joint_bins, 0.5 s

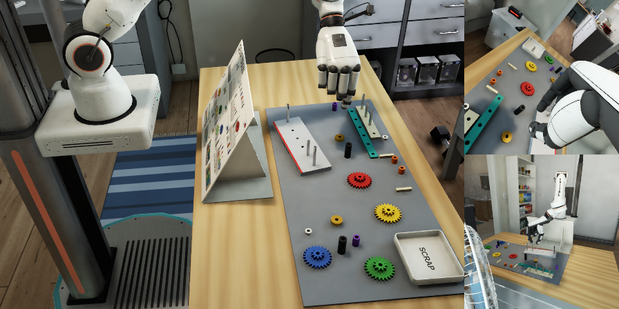R joints -14 46 76 -67 88 94, 716 11 164, -1 -6 -100, 4 -100 6, 10, tips 21 44 176, 22 89 178, 9 62 105, -14 57 94, -31 56 85. Torso joints 586. Base. Camera 427 -1044 842, -2 78 -63, 100 -3 -7

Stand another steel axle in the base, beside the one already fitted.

123 146 96 131 90 88 19 128 128 128 128 128 128 128 128 128 128 128 128 128 128 128 128 128 128 128
